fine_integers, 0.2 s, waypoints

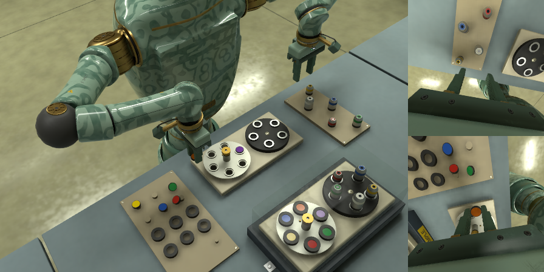R 343 -180 952, 0 -1 -100, -100 0 0, 24. L 316 261 985, -1 0 -100, 0 -100 0, 47. Camera 936 -494 1764, -58 34 -74, 58 81 -8
34282,-18000,95166,22128,-22199,121,2405,31635,26060,98544,-31394,11,80,4734

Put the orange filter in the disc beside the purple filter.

33493,-13257,95374,22167,-22232,2,2180,31652,26081,98523,-31410,13,86,4734
